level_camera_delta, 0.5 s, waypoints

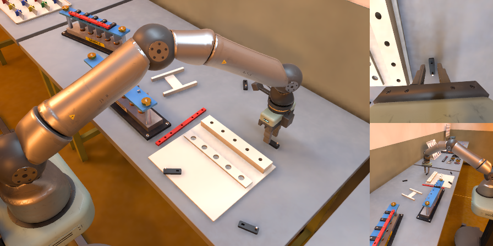R 262 749 669, 0 100 0, 72 0 70, 31. Camera 782, 0 72 70, 100 1 0

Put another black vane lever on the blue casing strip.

R500519500500500500469
